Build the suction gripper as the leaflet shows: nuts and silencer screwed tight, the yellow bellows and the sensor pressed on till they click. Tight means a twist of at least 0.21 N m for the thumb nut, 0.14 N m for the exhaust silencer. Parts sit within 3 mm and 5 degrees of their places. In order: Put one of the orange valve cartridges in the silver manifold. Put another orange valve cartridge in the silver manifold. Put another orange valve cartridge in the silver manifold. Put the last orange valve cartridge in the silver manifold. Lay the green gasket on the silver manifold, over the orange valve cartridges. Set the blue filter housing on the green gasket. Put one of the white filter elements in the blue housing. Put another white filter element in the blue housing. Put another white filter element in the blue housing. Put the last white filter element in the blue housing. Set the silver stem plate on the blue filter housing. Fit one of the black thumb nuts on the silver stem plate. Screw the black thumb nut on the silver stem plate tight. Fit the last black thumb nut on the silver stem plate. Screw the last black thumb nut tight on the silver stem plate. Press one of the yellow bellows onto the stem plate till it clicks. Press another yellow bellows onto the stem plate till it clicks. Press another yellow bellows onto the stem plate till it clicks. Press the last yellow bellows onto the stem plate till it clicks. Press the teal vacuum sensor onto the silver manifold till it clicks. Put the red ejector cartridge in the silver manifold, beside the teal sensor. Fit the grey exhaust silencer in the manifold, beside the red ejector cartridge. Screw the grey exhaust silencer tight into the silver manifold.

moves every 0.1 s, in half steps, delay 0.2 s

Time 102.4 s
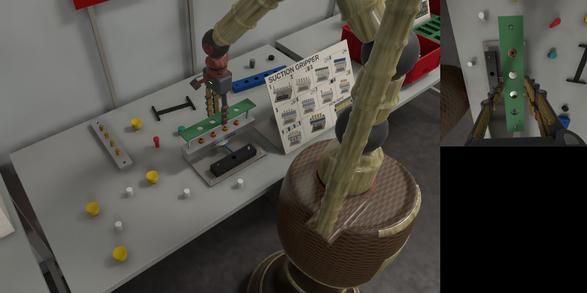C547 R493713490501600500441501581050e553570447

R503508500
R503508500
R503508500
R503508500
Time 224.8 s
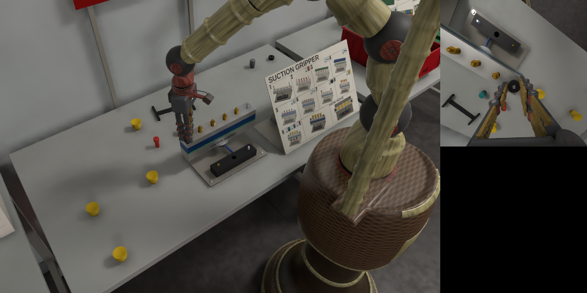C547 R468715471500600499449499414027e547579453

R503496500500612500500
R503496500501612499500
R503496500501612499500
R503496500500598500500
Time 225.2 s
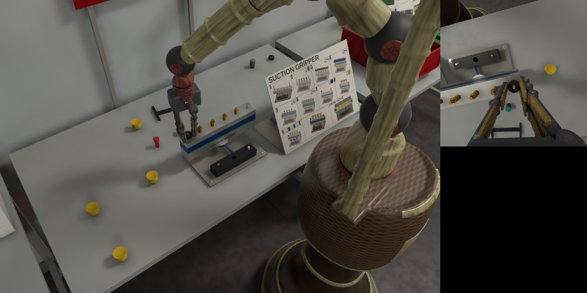C547 R468715471500600499403500477027e547579453

R504496501500576500500
R504496501500558500500
R504496501500552500500
R504496501500552500500
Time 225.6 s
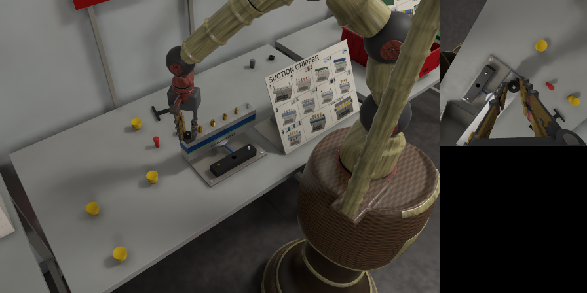C547 R468715471500600499406500534027e547579453

R504496501500554500500
R504496501501554499500
R504496501501554499500
R504496501500542500500
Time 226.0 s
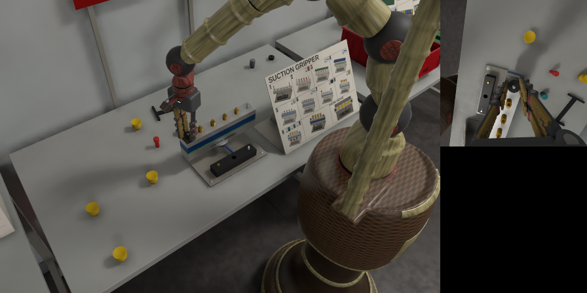C547 R468715471500600499424501565028e547579453

hold
hold
R506496503501504499500
R506496503501514499500
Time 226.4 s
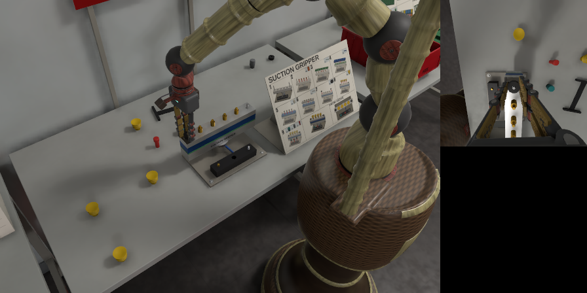C547 R467715470500600499437501578027e547579453

R506496503501526499500
R507496501500532500500
R507496501500532500500
R507496501501522499500
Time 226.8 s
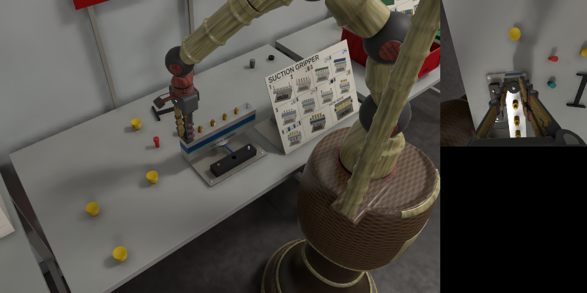C547 R467716470500600499449501586027e547579453

hold
hold
hold
R503496500500500500500
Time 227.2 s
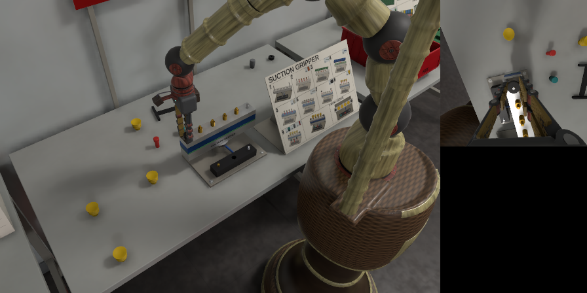C547 R467716470500600499457501590027e547579453

hold
hold
hold
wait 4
R503496500500500500521
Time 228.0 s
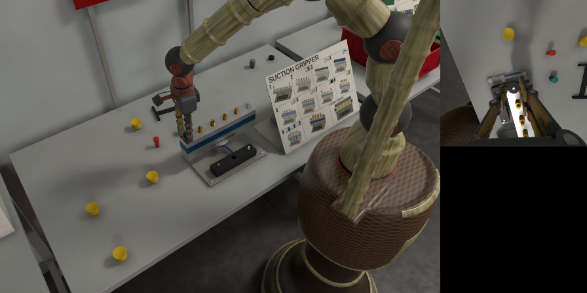C547 R467716470500600499457501590027e547580453

hold
hold
hold
hold
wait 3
